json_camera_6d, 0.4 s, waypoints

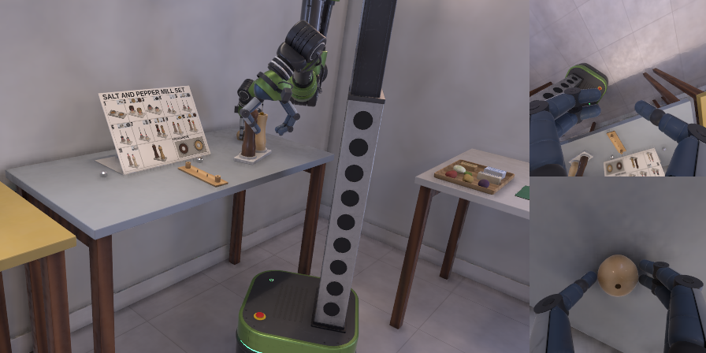R -107 -203 2192, -9 93 34, 14 35 -92, 58, tips 0 -38 145, 12 37 147, -12 37 147. L 9 -105 1130, -9 93 35, -94 3 -33, 42, tips 0 30 129, 12 -29 131, -12 -29 131. Base. Camera 605, 9 -93 -35
{"right": {"position": [-0.107, -0.203, 2.192], "rotation": [0.986, 0.035, 0.166, 0.143, 0.355, -0.924], "gripper": 0.058, "thumb": [0.000, -0.038, 0.145], "index": [0.012, 0.037, 0.147], "middle": [-0.012, 0.037, 0.147]}, "left": {"position": [0.009, -0.105, 1.130], "rotation": [0.321, 0.359, -0.877, -0.943, 0.034, -0.332], "gripper": 0.042, "thumb": [0.000, 0.030, 0.129], "index": [0.012, -0.029, 0.131], "middle": [-0.012, -0.029, 0.131]}, "base": [0.000, 0.000, 0.000]}

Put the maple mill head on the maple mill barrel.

{"right": {"position": [-0.107, -0.203, 2.192], "rotation": [0.986, 0.035, 0.166, 0.143, 0.355, -0.924], "gripper": 0.035, "thumb": [0.000, -0.025, 0.144], "index": [0.012, 0.026, 0.145], "middle": [-0.012, 0.026, 0.145]}, "left": {"position": [0.009, -0.105, 1.130], "rotation": [0.321, 0.359, -0.877, -0.943, 0.034, -0.332], "gripper": 0.042, "thumb": [0.000, 0.030, 0.129], "index": [0.012, -0.029, 0.131], "middle": [-0.012, -0.028, 0.131]}, "base": [0.000, 0.000, 0.000]}
